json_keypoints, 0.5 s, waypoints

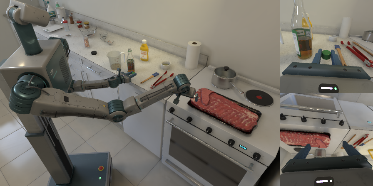R 831 -17 1111, 33 43 -84, -83 56 -4, 110. L 523 466 976, 75 66 -8, 66 -75 0, 30. Camera 529 -861 1854, 2 77 -64, 100 -5 -3
{"right": {"points": [791.2, -68.3, 1212.2, 884.8, -53.3, 1114.1, 777.4, 19.8, 1108.9]}, "left": {"points": [432.9, 386.4, 985.6, 539.2, 446.8, 975.8, 505.8, 484.6, 975.6]}}

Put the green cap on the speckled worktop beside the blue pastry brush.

{"right": {"points": [791.9, -68.2, 1211.7, 885.5, -53.0, 1113.5, 778.0, 20.0, 1108.4]}, "left": {"points": [440.5, 395.5, 947.8, 543.2, 460.0, 937.4, 515.9, 490.5, 937.3]}}
